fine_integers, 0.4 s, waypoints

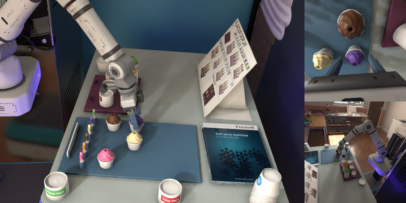R 585 -258 57, 26 -3 -97, 14 99 1, 74. Camera 495 -1275 853, 11 81 -57, 99 -10 6
58479,-25844,5723,2023,28749,-144,7353

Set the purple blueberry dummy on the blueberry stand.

58431,-25921,4181,1852,28760,-249,7353
